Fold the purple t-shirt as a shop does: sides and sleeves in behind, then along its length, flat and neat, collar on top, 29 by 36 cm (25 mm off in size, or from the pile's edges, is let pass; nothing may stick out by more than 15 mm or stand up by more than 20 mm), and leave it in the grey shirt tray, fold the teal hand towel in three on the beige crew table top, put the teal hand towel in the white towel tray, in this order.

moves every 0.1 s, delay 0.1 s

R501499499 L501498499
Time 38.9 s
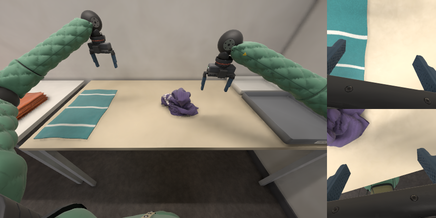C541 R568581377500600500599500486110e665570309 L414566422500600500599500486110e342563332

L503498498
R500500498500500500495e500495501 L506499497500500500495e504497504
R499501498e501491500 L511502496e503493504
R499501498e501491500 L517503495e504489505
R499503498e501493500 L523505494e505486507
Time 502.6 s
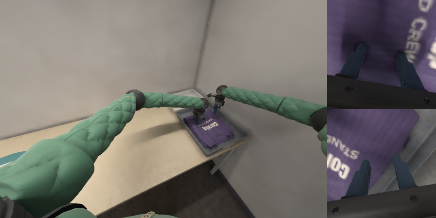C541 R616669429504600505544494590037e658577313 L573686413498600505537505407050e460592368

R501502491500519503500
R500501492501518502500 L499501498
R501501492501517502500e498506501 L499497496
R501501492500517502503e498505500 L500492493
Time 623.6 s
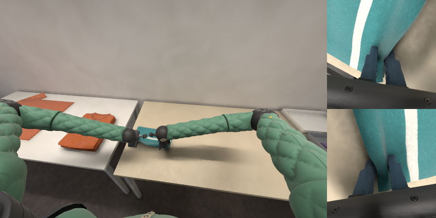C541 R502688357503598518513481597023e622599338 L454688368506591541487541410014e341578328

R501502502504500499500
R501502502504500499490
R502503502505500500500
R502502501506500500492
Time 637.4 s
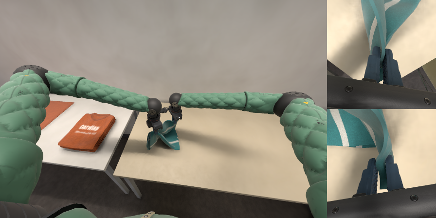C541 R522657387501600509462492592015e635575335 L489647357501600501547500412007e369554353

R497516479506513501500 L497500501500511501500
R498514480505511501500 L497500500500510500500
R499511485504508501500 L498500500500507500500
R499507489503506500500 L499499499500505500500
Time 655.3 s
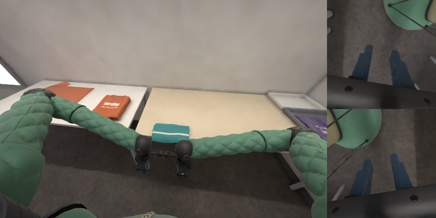C541 R525676306499599485513515598030e650606314 L475675313498599486486485402030e362577348

hold
R502499502502500500503 L502499502502500500504
R503499505504500500507 L503499505504500500507
R505500510507500499500 L506500510507500499500
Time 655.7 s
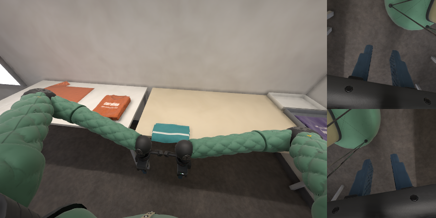C541 R525676307499599487513513598032e650605314 L476675313498599487486487402030e363577348

R507501514510500499503 L508500514510500498504
R509501519513500498500 L510501519513500498500
R510500522515500498503 L511501522515500498503
R510500524516500498500 L511501525516501498500
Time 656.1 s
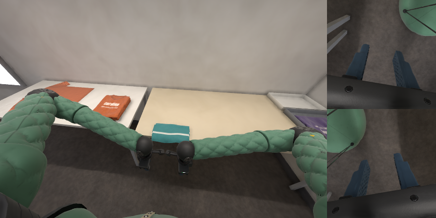C541 R528676314501600502513498599043e651604313 L479676320500600502486502401043e364578349

R511501525517501498503 L511501526518501498504e511504507
R511501525518501498500 L511501526518500498500e512505507
R510501524519500498504 L511501524518500497503e512506506
R508501522518500498500 L510501522518500497500e508509504
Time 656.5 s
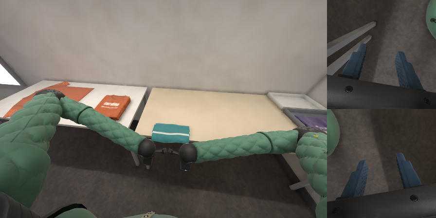C541 R532677325504597526513474596050e653603312 L483677331503597526486526404050e369580352

R507501521517500498503 L508501520518500497503
R505501518516500497500 L505501518516500498500
R504502516516500497503e497505501 L504502516516500498504
R502503514516500498500e496505502 L503504514516500498500
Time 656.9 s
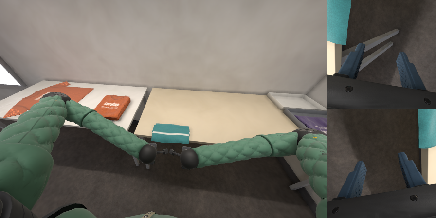C541 R535678333507588548512452587056e654604311 L486678340507588548487548413057e372585353

R503505514516500498503e496506501 L503505514516500498503
R502506513516500498500 L502505514516500498500
R502506513516500498504 L501506513516500498503
R501506513516500498500 L501507512516501498500
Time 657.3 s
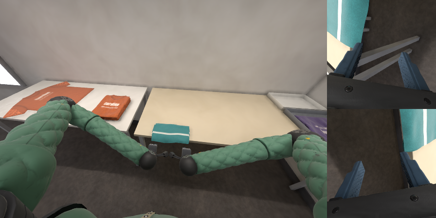C541 R536681340510574566510433574063e652607311 L487681346509575566489567426063e374591353

R501506512515500498503 L502506512515501498503e503519495
R501506512515500498500 L502506512515500497500e502521494
R501505513515500498500 L501506512515500497500e499524490
R502506513516500498500 L502506514516500498500e496529486
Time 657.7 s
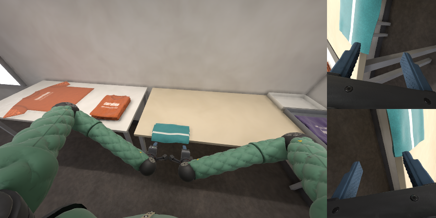C541 R536683345511558580508419558066e649612311 L488684352512558580491581442066e376599351

R502505514516500498500 L502505515516500498500e495529484
R502506515516500498500 L502505515517500498500e500525488
R503505516517500498503e493514496 L502505515517500497503e501524489
R503506514516499498500e498522487 L503505514516500497500e500526486
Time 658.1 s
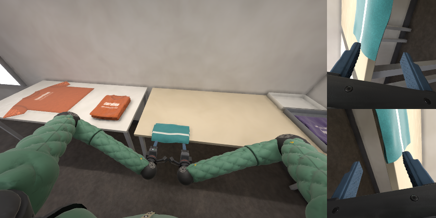C541 R537686352513538591505408538066e646616312 L489686358513538591494592462066e375610345

R502505512514500498504e500524483 L502505512515500498503e498526484
R502502509511500498500e498516489 L501503509511500499500e500517489
R501501505508500499500e497507497 L501501506507500499500
R501501502 L501500502504501499500
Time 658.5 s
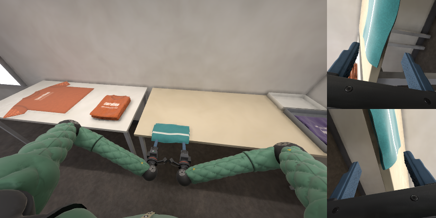C541 R538689357514521597502402521070e644625307 L489689363514521597497598479070e374620340

hold
hold
hold
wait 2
R500499502501500500503 L501499503501500500503
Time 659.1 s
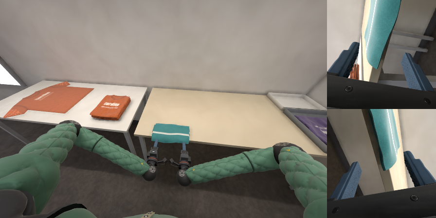C541 R538689357514519597502402519070e644625307 L490689364515519597497598482070e374620339

R501499506502500500500 L501499507
R502499511502500499500 L502499511502500500496
R502498515503500499493 L502499515503499500494
R502499518504500500500 L502499518504500500500
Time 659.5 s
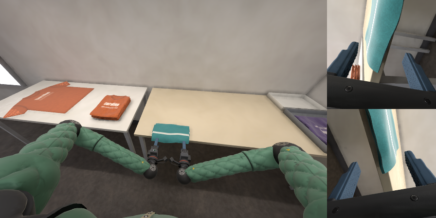C541 R539689361514517598501401516073e644625307 L490689367515516598497599484073e375620340

R502499519504500500492e496496507 L502499519504500499500e506497507
R503499519504500500500e496495508 L502499520504500499500
R502498518504500499500 L503499518504500499497
R502499512 L502498513
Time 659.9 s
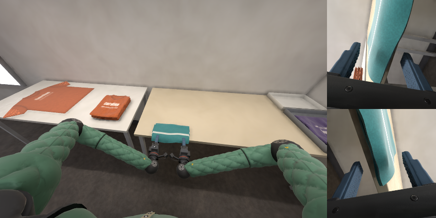C541 R540689369514511598501401511065e643624309 L491689375515511598498599489064e377619342

R501499508 L501498508502500500500
R501499503501500500500
R500498501501500500503
hold
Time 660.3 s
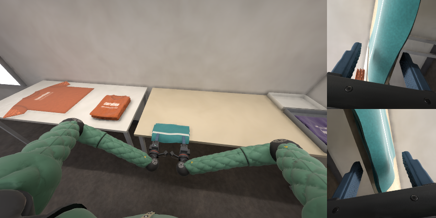C541 R540689372514509599501400509065e642623310 L491689379515509599499600492064e377619342

R500499499500500500490 L501499500500500500491
hold
hold
L500498498
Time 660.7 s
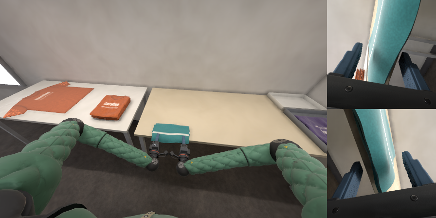C541 R540689372514509599501400509056e642623310 L491689379515509599499600491055e378619342

R501498499500500500491 L500498498500500500491
hold
R500498499
R500498499500500500491 L500498499500500500491
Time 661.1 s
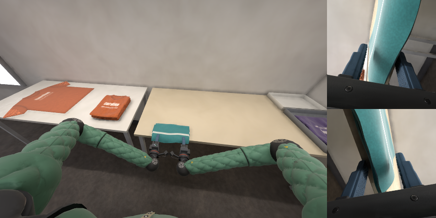C541 R540689372514509599501400509046e642623310 L491689379515509599499600491046e377619342

hold
R500498499500500500491 L500498499500500500491
L500498499
R500498498500500500492 L500498499500500500492
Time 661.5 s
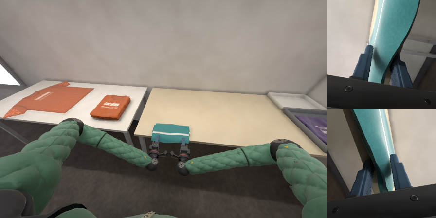C541 R540689372514509599501400509028e642623310 L491689378515509599499600491028e377619342

R500498498 L500498498
R500498498 L500498498
hold
R500498499500500500493 L500498499500500500495
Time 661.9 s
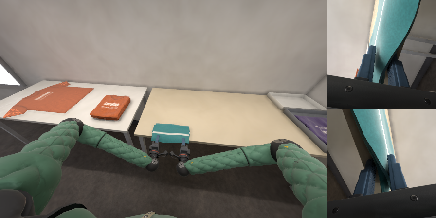C541 R540689372514509599501400509021e642623310 L491689378515509599499600491020e377619342

hold
R500498498500500500493 L500498498500500500494
hold
R500499498
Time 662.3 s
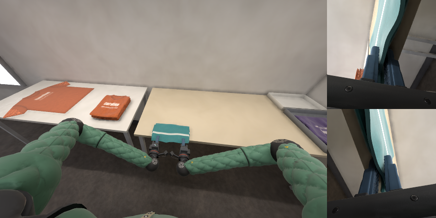C541 R540688371514509599501400509011e642623310 L491688378515509598499600491010e377619342

R500499499501500500495 L500499499501500500495
R500499499501500500495 L500499499501500500495
hold
hold
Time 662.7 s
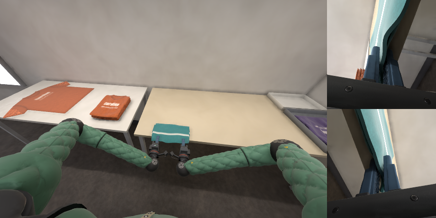C541 R540688371514508599501400508009e642623310 L491688378515508599499600492008e377619342

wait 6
R500498498
hold
hold
hold
R500497500498500500500 L500497499498500501500
R501495500496500501500 L500495500497500501500
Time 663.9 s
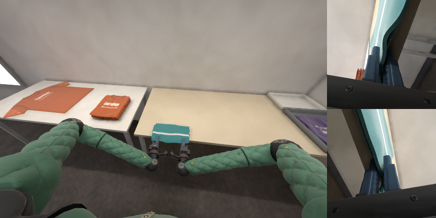C541 R540688371514509599501400509009e642623310 L491688378515509599499600491008e377619342

R501492501494500501500e504491503 L500493501494500501500
R501491501493500501500e505488504 L501491501492500501500
R500488502491500501500e507485504 L501489501490500501500
R500488502489500501500e508485503 L501487501489500501500
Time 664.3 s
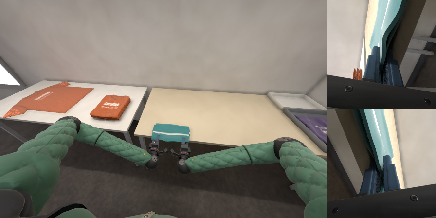C541 R540685372514518597502402517009e644620310 L491686379514518597497598482008e375616342

R501486503488500502500 L501486503489500502500
R501487503488500502500 L501487503489500502500e495481507
R501487504488500502500 L501486505488500502500
R501486506488500501500 L501486506488500502500
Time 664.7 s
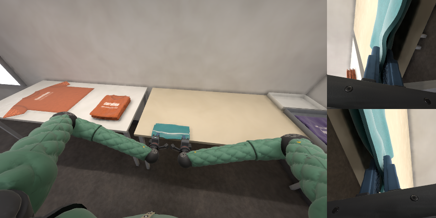C541 R540681373513534593504406534009e648614311 L492681380514534593495594467008e372609344

R502485508488500501500 L501485508488500502500
R501484510487500502500 L502484509487500502500
R501483511487500502500e505476508 L502483511487500502500e498475509
R502482512486500502500 L502483511486500502500e499474509
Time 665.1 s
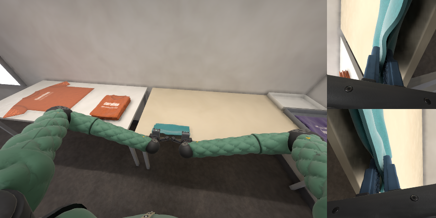C541 R541675377512550586507414550009e651607312 L492675384513550586492587451008e370601346

R502483512487500502500 L502483512486500502500e500474509
R502482512487500502500 L502482512486500502500
R502483512487500502500 L502482512487500502500
R502483513487500501500 L502483512487500502500
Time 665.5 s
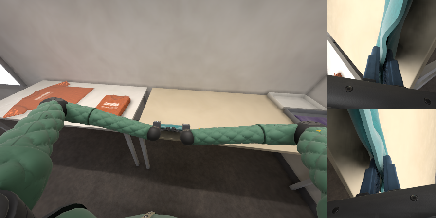C541 R541668382511565575509424565009e653597314 L493669389511566575490575435008e369590349

R502483513487500501500 L502483513487500502500
R502483513487500502500 L503482514487500502500
R502482514487500502500 L502482514488500502500
R502483513488500502500 L503482513488500501500
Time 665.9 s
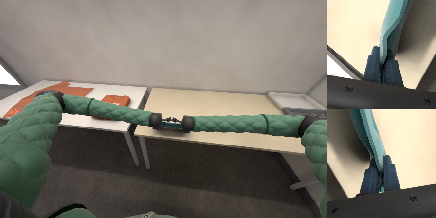C541 R542662388509578562511438577009e654589317 L494662395509578562488562423008e369581351

R501481512489500502500e496481509 L502481512489500501500e507480508
R502481511491500501500 L502481511490500501500e509481508
R502480510492500501500 L502481509492500502500
R502480509493500501500 L502480509493500501500
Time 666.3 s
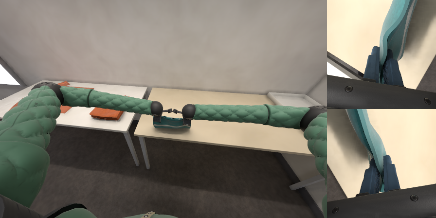C541 R543655393507586550511450586008e653581319 L495655400508587549487550414008e370573353

R501479508493500501500 L502479509493500501500
R501478508493500501500 L501478509494500501500
R502477509494500501500 L501477508494500501500
R502479508494500501500 L501478508494500501500
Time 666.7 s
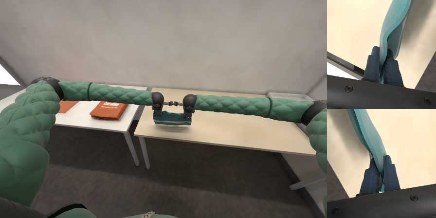C541 R543647397506591541512458590008e653575321 L495647404506591542486542410008e372567355

R501480507495500500500 L501481507495500501500
R500483506496500500500 L501484505496500501500
R500488503497500500500 L501487504497500501500e508493505
R501491502 L501490502
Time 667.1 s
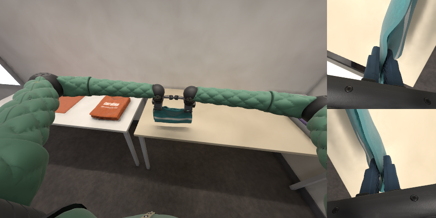C541 R544640400505593535512464593008e652571322 L496640407505593535486536408008e373563355

L501495500499500500500
hold
hold
hold
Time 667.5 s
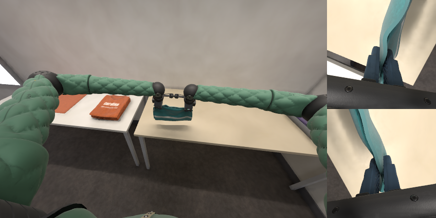C541 R544638401505594534513465593008e651570322 L496639408505594534486535407008e373561356

hold
hold
L500498498
hold
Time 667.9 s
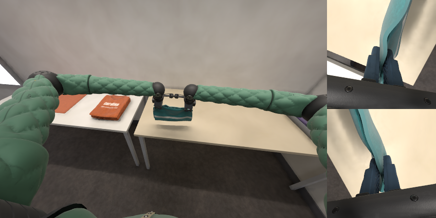C541 R544638401505594535513465593008e651570322 L496639408505594534486535407008e373561356

hold
hold
hold
hold
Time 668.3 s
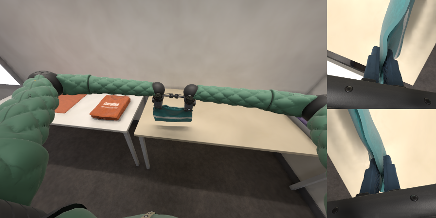C541 R544638401505594535513465593008e651570322 L496639408505594534486535407008e373561356

hold
hold
hold
hold
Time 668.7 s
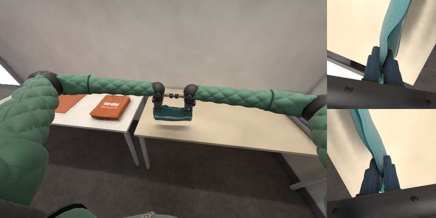C541 R544638401505594535513465593008e651570322 L496639408505594534486535407008e373561356

hold
hold
hold
B502498499
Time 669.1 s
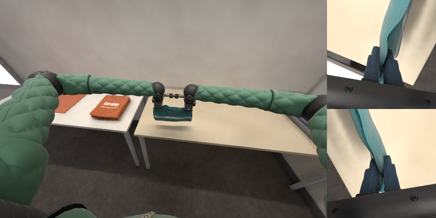C541 R544638401505594535513465593008e651570322 L496639408505594534486535407008e373561356

B504496498
B505494497
B507492496
B509490495
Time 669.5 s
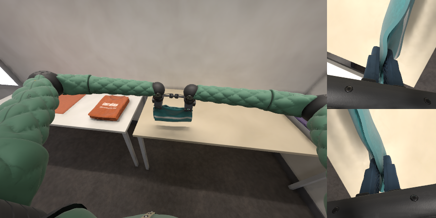C541 R544638401506594534513465593008e651570323 L496639408505594534486535407008e373561356

B511489494
B512487493
B513485492
B515483491
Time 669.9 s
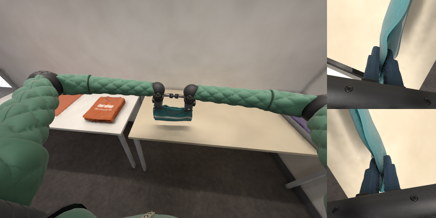C541 R544638401506594535513465593008e650570322 L496639408505594534486535407008e372561355

B517482491
B518480490
B519479489
B521478488
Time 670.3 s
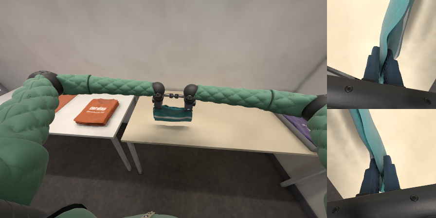C541 R544638401505594534513465593008e650570322 L496639408505594534486535407008e372561355

B522477487
B523475487
B525473486
B526472486
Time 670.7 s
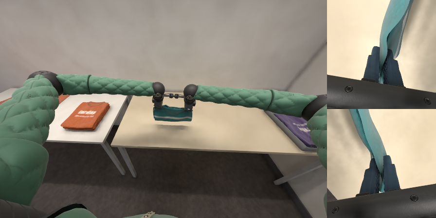C541 R544638401506594535512465593008e650570322 L496638408505594534486535407008e372561354

B526472485
B527470484
B528469484
B529468483
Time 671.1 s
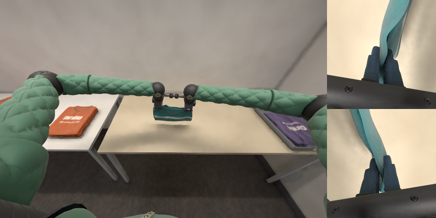C541 R544638401505594534512465593008e649570322 L496639407505594534486534407008e371561354

B530467483
B530467483
B530467483
B531466482
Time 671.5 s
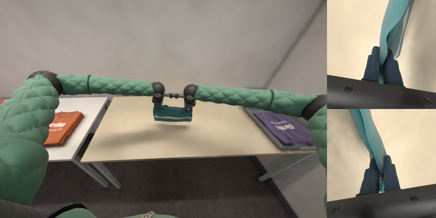C541 R544639401505594534512465593008e649570322 L496639407505594534486534407008e370561354

B531465482
B532465481
B532464481
B532465482
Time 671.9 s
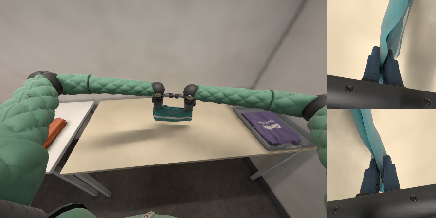C541 R544638401505594534512465593008e649570322 L496638408505594534486535407008e371561354

B532465482
B531466482
B531466482
B532465482
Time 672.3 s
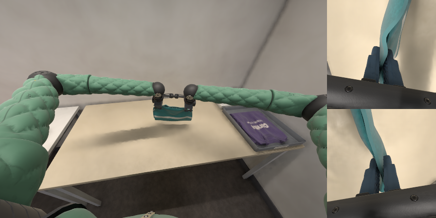C541 R544638401505594534512465593008e649570322 L496639407505594534486534407008e370561353

B531466483
B530467483
B530467482
B529468483
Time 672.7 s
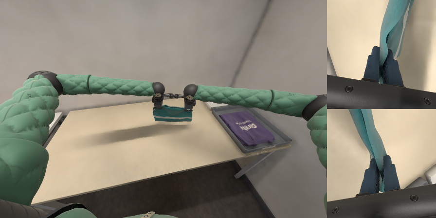C541 R544638401505594534512465593008e649570322 L496639407505594534486534407008e371561354

B529469484
B527470485
B526471484
B525472485
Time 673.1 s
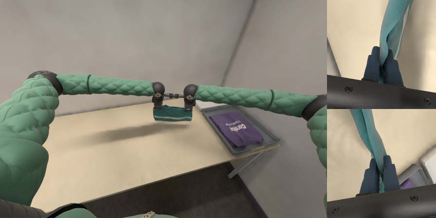C541 R544638401505594534512465593008e649570322 L496639407505594534486534407008e371561354

B525473486
B524473486
B523475487
B521477488
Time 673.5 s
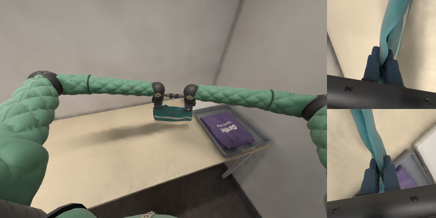C541 R544638401505594534512465593008e649570322 L496639407505594534486534407008e371561354

B520479489
B519480489
B517481490
B516482491
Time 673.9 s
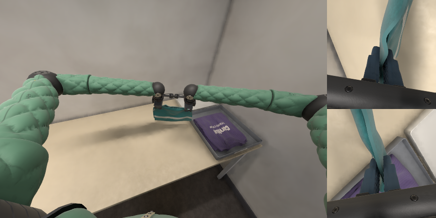C541 R544638401505594534512465593008e650570322 L496638407505594534486534407008e371561354

B514485492
B513486493
B511488494
B510490495
